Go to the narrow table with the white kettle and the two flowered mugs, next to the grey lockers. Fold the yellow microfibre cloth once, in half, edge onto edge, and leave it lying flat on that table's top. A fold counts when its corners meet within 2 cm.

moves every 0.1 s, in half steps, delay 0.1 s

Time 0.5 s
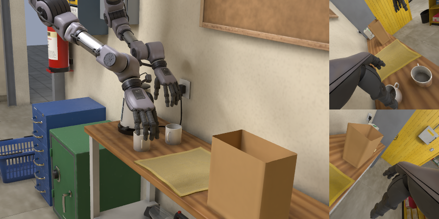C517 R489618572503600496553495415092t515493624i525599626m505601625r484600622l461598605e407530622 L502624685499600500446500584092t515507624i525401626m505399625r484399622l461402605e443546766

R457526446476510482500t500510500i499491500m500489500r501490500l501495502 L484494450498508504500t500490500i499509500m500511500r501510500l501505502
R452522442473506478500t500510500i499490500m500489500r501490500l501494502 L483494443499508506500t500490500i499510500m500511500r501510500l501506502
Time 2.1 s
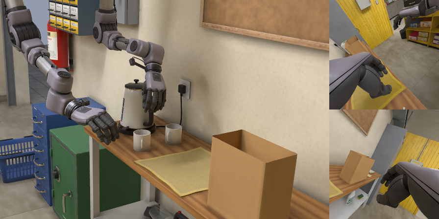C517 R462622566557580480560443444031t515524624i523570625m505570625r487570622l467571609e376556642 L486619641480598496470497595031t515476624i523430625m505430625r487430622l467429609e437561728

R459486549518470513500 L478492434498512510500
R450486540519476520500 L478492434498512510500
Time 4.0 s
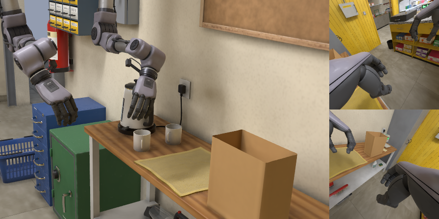C517 R425611580515597519578500438031t515524624i523570625m505570625r487570622l467571609e364560658 L475615610466594496489500599031t515476624i523430625m505430625r487430622l467429609e440559698

B506492516
B509488523
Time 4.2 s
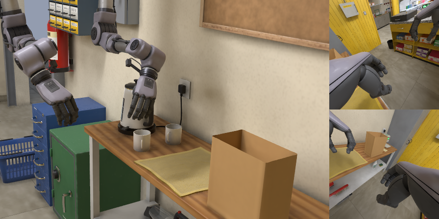C517 R426611580515597519579500439031t515524624i523570625m505570625r487570622l467571609e364560656 L476615611466594496488500599031t515476624i523430625m505430625r487430622l467429609e439559697

L501500498 B511484530
B514481538
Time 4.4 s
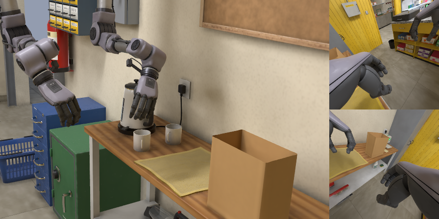C517 R428611578515597520581500441031t515524624i523570625m505570625r487570622l467571609e365560653 L477615611466594495485500599031t515476624i523430625m505430625r487430622l467429609e438559696

B516478544
B519475550
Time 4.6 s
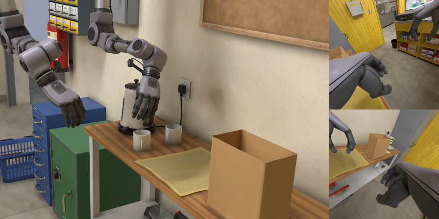C517 R432611576513597520584500446031t515524624i523570625m505570625r487570622l467571609e365560647 L480615611466594493479500598031t515476624i523430625m505430625r487430622l467429609e437559694

B521472556
B524469562
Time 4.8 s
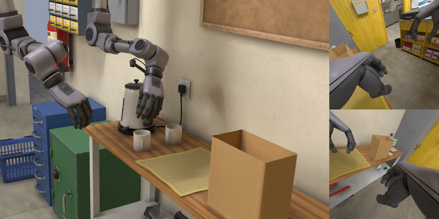C517 R439611573512597521587500451031t515524624i523570625m505570625r487570622l467571609e366560640 L483615611467594491473500596031t515476624i523430625m505430625r487430622l467429609e434559692

B525467566
B527465570
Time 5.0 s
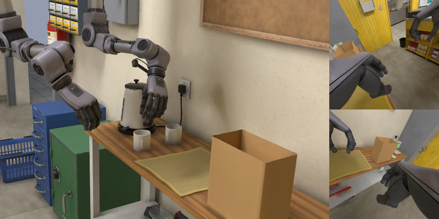C517 R446611571510597522591500460031t515524624i523570625m505570625r487570622l467571609e369560630 L487615612468594488464500593031t515476624i523430625m505430625r487430622l467429609e432559688

B529463575
B531460580
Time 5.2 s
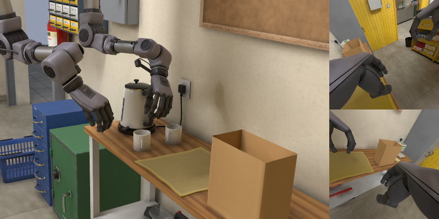C517 R455611568508597523595500469031t515524624i523570625m505570625r487570622l467571609e372560620 L492615614469594485455500589031t515476624i523430625m505430625r487430622l467429609e429559684

B532459581
B533458584
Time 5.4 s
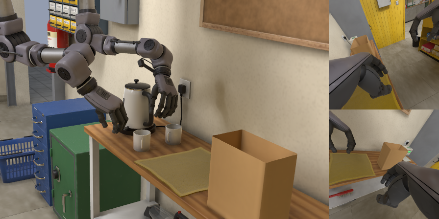C517 R466611566505597524598500480031t515524624i523570625m505570625r487570622l467571609e377560609 L497615616471594481445500584031t515476624i523430625m505430625r487430622l467429609e427559678

B534457587
B535457588
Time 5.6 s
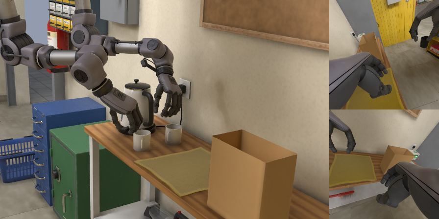C517 R477611566502597524600500492031t515524624i523570625m505570625r487570622l467571609e384560597 L502615619473594478436500576031t515476624i523430625m505430625r487430622l467429609e425559672

B535457589
B535457589
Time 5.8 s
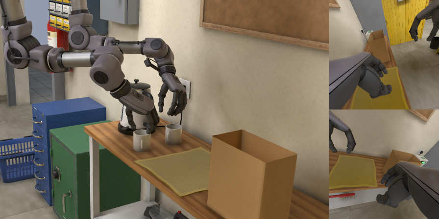C517 R489611567499597524600500505031t515524624i523570625m505570625r487570622l467571609e393560586 L507615623477594475426500568031t515476624i523430625m505430625r487430622l467429609e423559666

B534457587
B534457587
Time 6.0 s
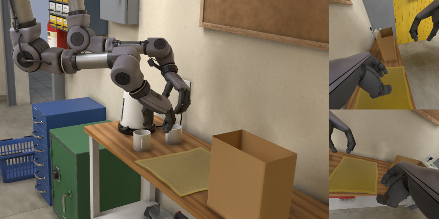C517 R501611570496597524598500517031t515524624i523570625m505570625r487570622l467571609e403560576 L512615627480594472418500558031t515476624i523430625m505430625r487430622l467429609e423559659

B534457586
B533459584
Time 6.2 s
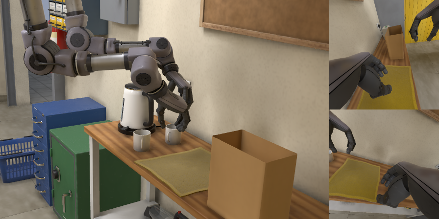C517 R512611574493597523595500530031t515524624i523570625m505570625r487570622l467571609e414560568 L515615632484594469412500547031t515476624i523430625m505430625r487430622l467429609e423559653

B531460580
B530461579
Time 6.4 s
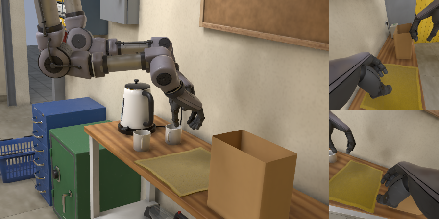C517 R522611579490597522591500541031t515524624i523570625m505570625r487570622l467571609e425560561 L519615637488594468407500536031t515476624i523430625m505430625r487430622l467429609e425559647

B529463574
B527466569
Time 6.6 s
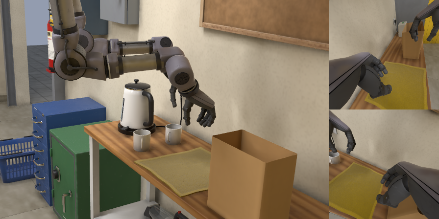C517 R531611585487597521586500551031t515524624i523570625m505570625r487570622l467571609e437560556 L521615643491594466403500525031t515476624i523430625m505430625r487430622l467429609e426559641

B525468565
B522470559
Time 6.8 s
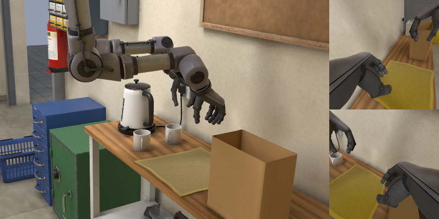C517 R538611591485597520580500560031t515524624i523570625m505570625r487570622l467571609e448560553 L522615648495594466401500515031t515476624i523430625m505430625r487430622l467429609e429559636

B520473553
B518476548
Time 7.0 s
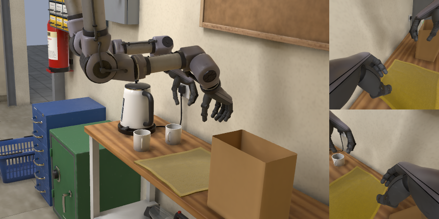C517 R544611597484597518575500567031t515524624i523570625m505570625r487570622l467571609e457560551 L523615652498594466400500506031t515476624i523430625m505430625r487430622l467429609e431559633

B516479542
B513482535
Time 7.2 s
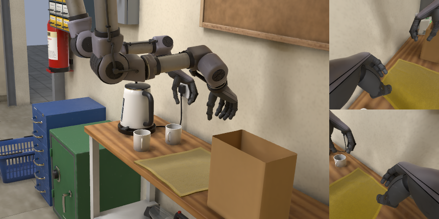C517 R548611602483597517570500572031t515524624i523570625m505570625r487570622l467571609e465560550 L524615655500594465400500499031t515476624i523430625m505430625r487430622l467429609e433559630

B510486528
B507489521
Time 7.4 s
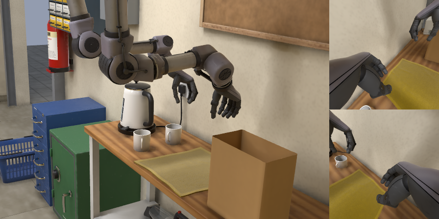C517 R551611607482597516566500575031t515524624i523570625m505570625r487570622l467571609e471560550 L524615658502594466400500494031t515476624i523430625m505430625r487430622l467429609e435559627

B505493514
hold
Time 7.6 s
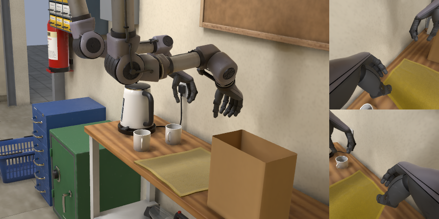C517 R553611609481597516563500577031t515524624i523570625m505570625r487570622l467571609e474560550 L524615660503594466400500490031t515476624i523430625m505430625r487430622l467429609e436559626

hold
hold
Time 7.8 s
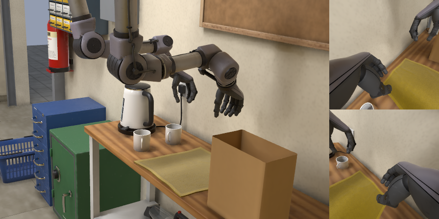C517 R554611610481597515562500578031t515524624i523570625m505570625r487570622l467571609e476560550 L524615660504594466401500489031t515476624i523430625m505430625r487430622l467429609e436559626

hold
hold
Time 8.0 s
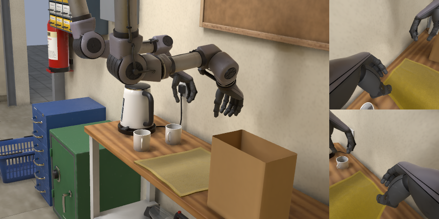C517 R553611610481597515563500578031t515524624i523570625m505570625r487570622l467571609e476560550 L523615660503594466401500489031t515476624i523430625m505430625r487430622l467429609e436559626

hold
hold
R500506500 L500506500
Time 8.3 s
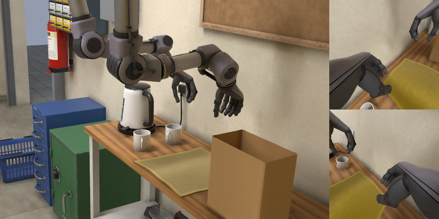C517 R553611610481597516563500578031t515524624i523570625m505570625r487570622l467571609e476560550 L524615660503594466401500489031t515476624i523430625m505430625r487430622l467429609e436559626

R500518500e500518500 L500518500e500518500
R500532500e500534500 L500532500e500534500
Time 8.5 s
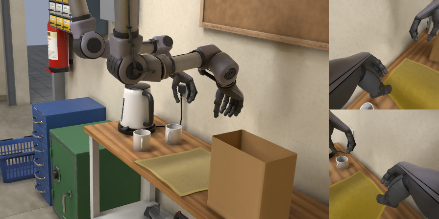C517 R553612610481597516563500578031t515524624i523570625m505570625r487570622l467571609e476560550 L524616660504594466401500489031t515476624i523430625m505430625r487430622l467429609e436559626

R500544500e500544500 L498544499e500544500
R500554500e501542498 L500554500e499542502
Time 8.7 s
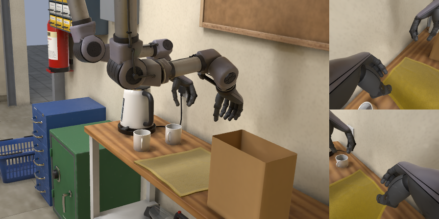C517 R553616610481597515563500578031t515524624i523570625m505570625r487570622l467571609e476564550 L524620660503594466401500489031t515476624i523430625m505430625r487430622l467429609e436563626

R500552500e501542498 L500552500e501542503
R500544500e500542500 L500544500e500542500
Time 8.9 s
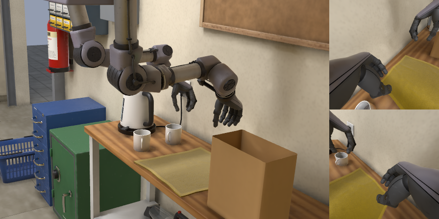C517 R553622610481597516563500578031t515524624i523570625m505570625r487570622l467571609e476568550 L524626660503594466401500489031t515476624i523430625m505430625r487430622l467429609e436567626

R500538500e500542500 L500538500e500542500
R500542500e500544500 L500542500e500544500
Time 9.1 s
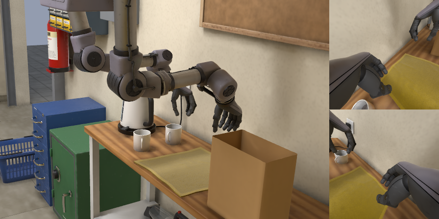C517 R553626610481597516563500578031t515524624i523570625m505570625r487570622l467571609e476572550 L524630660504594466401500489031t515476624i523430625m505430625r487430622l467429609e436571626

R500542500e500544500 L500542500e500544500
R500542500e500544500 L500542500e500544500
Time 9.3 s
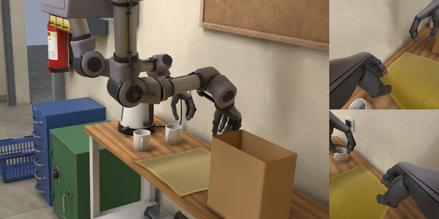C517 R553631610481597516563500578031t515524624i523570625m505570625r487570622l467571609e476577550 L524635660503594466401500489031t515476624i523430625m505430625r487430622l467429609e436576626

R500542500e500544500 L500542500e500544500
R500544500e500544500 L500544500e500544500
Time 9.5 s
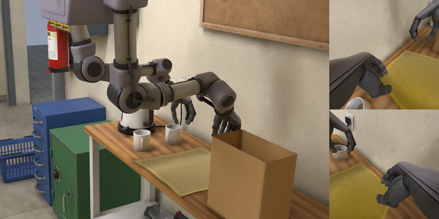C517 R553635610481597516563500578031t515524624i523570625m505570625r487570622l467571609e476581550 L524639660504594466401500489031t515476624i523430625m505430625r487430622l467429609e436580626

R500544500e500544500 L500544500e500544500
R500536500e499544502 L500536500e501544498
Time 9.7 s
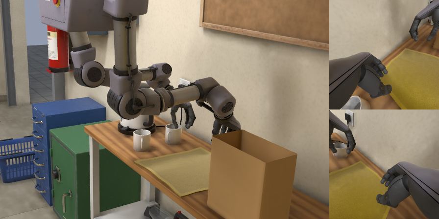C517 R553640610481597516563500578031t515524624i523570625m505570625r487570622l467571609e476586550 L524644660503594466401500489031t515476624i523430625m505430625r487430622l467429609e436585626

R500520500e499534502 L500520500e499536497
hold
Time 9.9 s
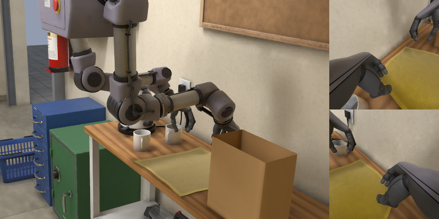C517 R553643610481597515563500578031t515524624i523570625m505570625r487570622l467571609e476590550 L524647660504594466401500489031t515476624i523430625m505430625r487430622l467429609e436589626

hold
hold
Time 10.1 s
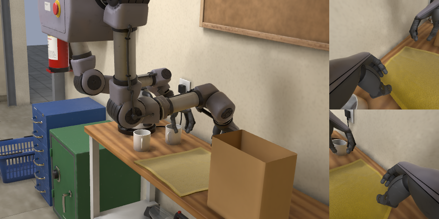C517 R553643610481597515563500578031t515524624i523570625m505570625r487570622l467571609e476593550 L523647660504594466401500489031t515476624i523430625m505430625r487430622l467429609e436592626

hold
R500502500 L500502500
R506504501 L505504503
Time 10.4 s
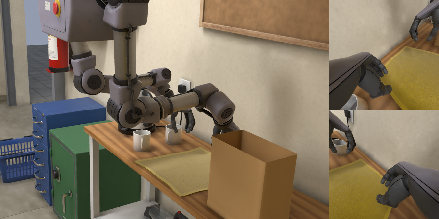C517 R553644610481597515563500578031t515524624i523570625m505570625r487570622l467571609e476593550 L524647660504594466401500489031t515476624i523430625m505430625r487430622l467429609e436592626

R520510505498502499500 L515508510502498501500
R537516511497506496500 L529514518503496499500
